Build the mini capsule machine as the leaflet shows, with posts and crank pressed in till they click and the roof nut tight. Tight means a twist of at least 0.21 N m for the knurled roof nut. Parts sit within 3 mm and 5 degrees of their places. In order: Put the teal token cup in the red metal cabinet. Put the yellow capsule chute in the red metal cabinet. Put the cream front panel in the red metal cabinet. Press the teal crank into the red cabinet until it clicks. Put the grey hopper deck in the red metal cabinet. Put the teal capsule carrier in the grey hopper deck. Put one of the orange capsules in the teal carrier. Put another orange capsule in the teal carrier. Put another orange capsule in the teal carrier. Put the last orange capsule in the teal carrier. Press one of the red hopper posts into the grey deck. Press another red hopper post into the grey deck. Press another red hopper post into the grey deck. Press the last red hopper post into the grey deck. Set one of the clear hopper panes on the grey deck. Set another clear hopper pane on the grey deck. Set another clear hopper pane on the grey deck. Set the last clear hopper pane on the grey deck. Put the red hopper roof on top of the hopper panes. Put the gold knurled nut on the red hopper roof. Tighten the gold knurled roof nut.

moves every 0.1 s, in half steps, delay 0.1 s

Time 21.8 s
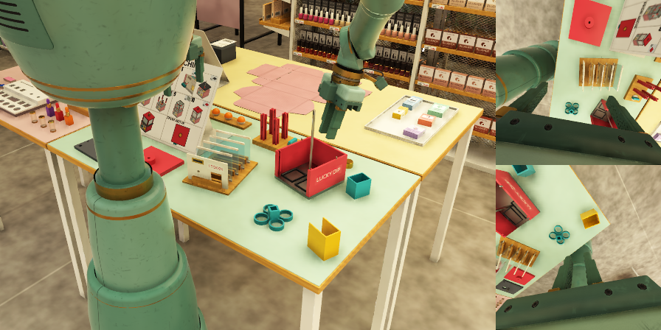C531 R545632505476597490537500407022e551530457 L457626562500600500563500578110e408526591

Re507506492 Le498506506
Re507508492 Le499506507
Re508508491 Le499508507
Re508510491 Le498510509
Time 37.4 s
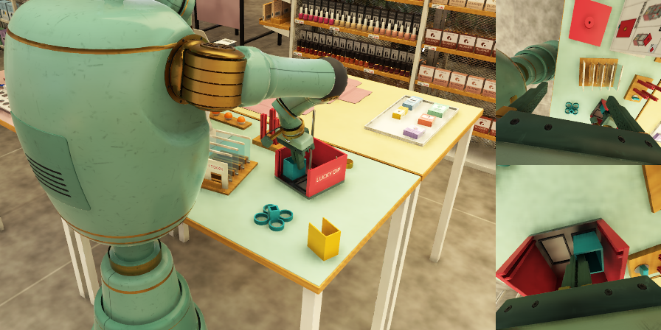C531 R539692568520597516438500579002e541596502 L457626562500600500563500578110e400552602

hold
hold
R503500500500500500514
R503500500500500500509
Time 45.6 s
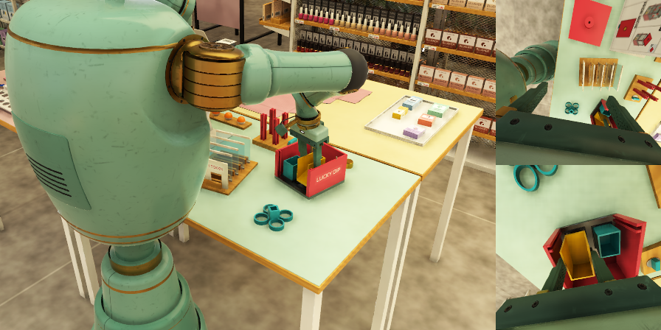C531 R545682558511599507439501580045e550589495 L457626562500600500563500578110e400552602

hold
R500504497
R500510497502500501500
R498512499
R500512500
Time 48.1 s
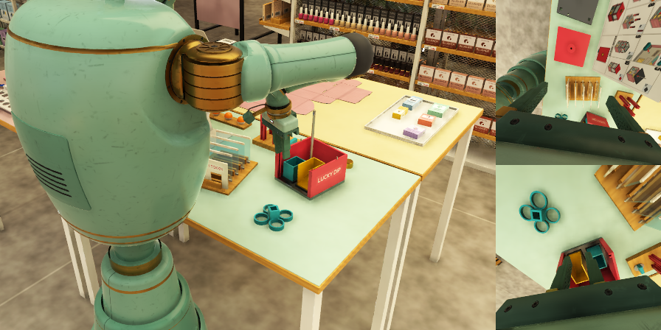C531 R521670551511599506453500588026e551580494 L442624594500600499563500578110e372560602

R393494524499554507500 L454494593
R394498528498556509500 L456494591
R394500528498556509500 L461494585
R393498529501556508500 L463494576
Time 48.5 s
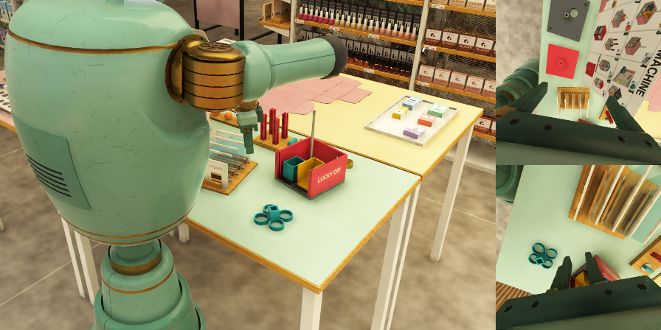C531 R498669556507600500492500600026e541585506 L432623614500600499563501578110e362564599

R394496531502556507500 L473496556
R397498530502556507500 L483496535
R413508525503548505500e442538527 L493498515
R433516519505536504500 L499498504
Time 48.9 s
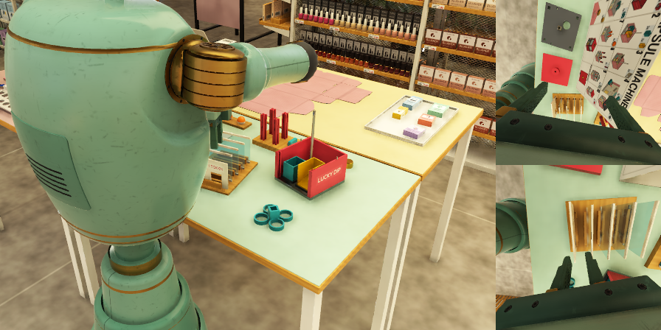C531 R475669563502600499534501594026e527591516 L426622625500600499563501578110e359565599

R462520510503520503500
R487520502
R497516500
R500508500502500501500
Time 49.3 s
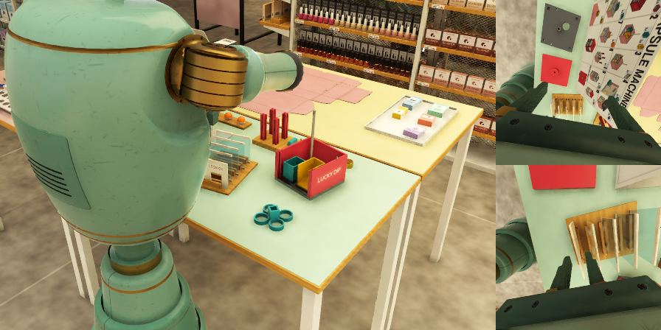C531 R468674564500600500546500589026e520597519 L427622625500600500563500578110e359565599

hold
hold
hold
hold
R502512504
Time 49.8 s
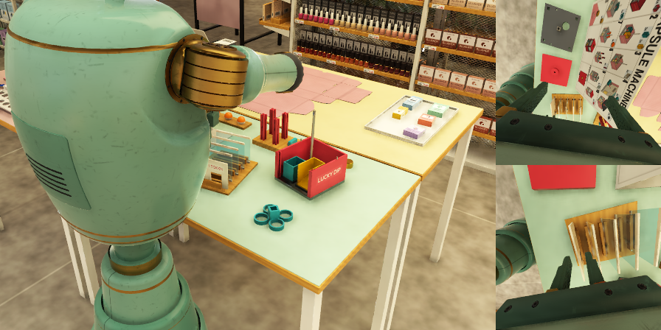C531 R468674565500600500546500589026e520598518 L427622625500600500563500578110e359565599

R503526508498498499500
R503538508
R503542505500498500500
R502536501
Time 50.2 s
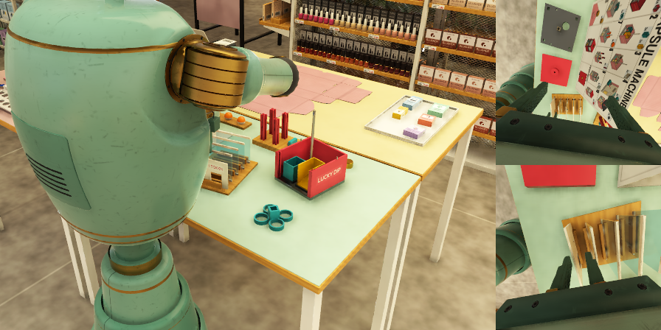C531 R469681566500600499545501589026e517601518 L427622625500600500563500578110e359565599

R500526500
R500514500
hold
hold
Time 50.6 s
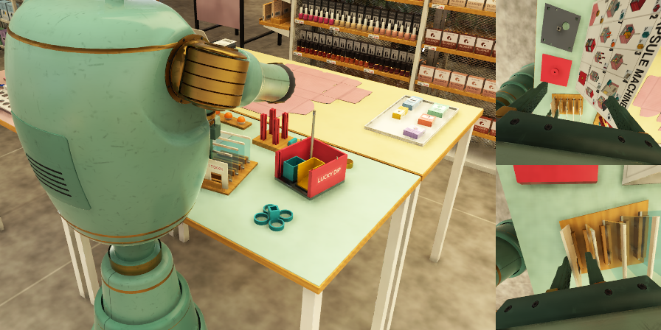C531 R469686566500600500545500589026e515605518 L427622625500600500563500578110e359565599

R501500498500500500474
hold
hold
hold
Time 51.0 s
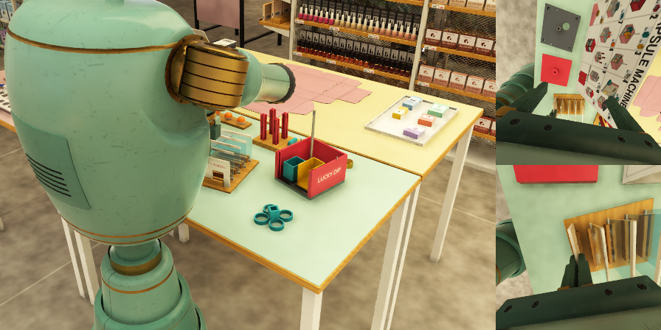C531 R469686566500600500545500589003e516605518 L427622625500600500563500578110e359565599

R500498500
R500490500
R500482500
R500470500
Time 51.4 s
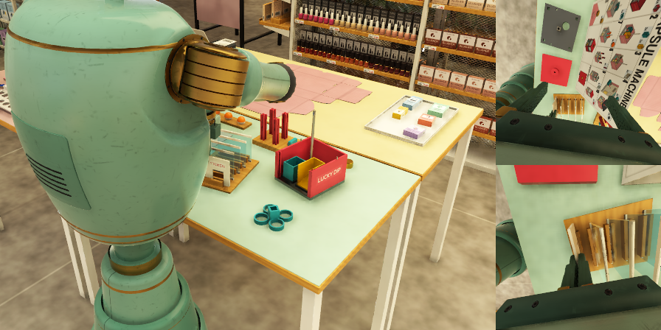C531 R469684566500600499545501589003e516604518 L427622625500600500563500578110e359565599

R500462500
R500466500
R498476499
R498488499
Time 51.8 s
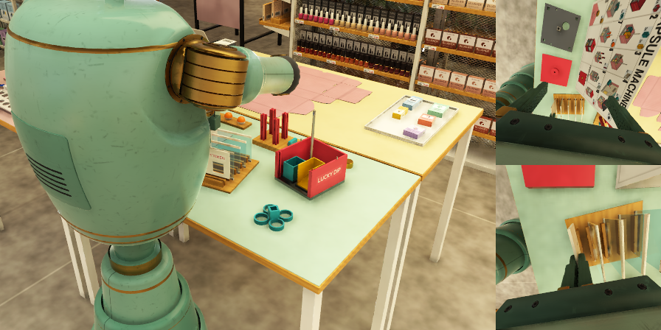C531 R469678566500600500545500590003e518600519 L427622625500600500563500578110e359565599

hold
hold
R505494491
R511488481
